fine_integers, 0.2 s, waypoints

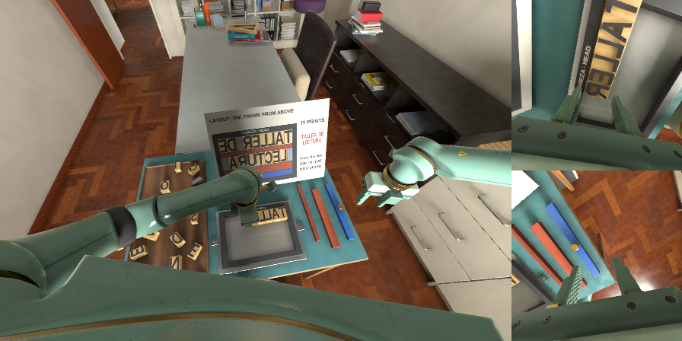R 404 -300 130, 0 0 -100, 0 -100 0, 50. L 338 68 56, 0 0 -100, -94 -34 0, 49. Base. Camera 114 9 654, 56 8 -83, 13 -99 0
40421,-29980,12968,-31414,4,11,4958,33781,6846,5611,-25647,18089,-51,4901,0,0,0

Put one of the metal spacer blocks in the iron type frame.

40416,-29954,12981,-31416,0,14,4958,33613,9832,6673,-27395,15308,-39,4901,32,28,-8
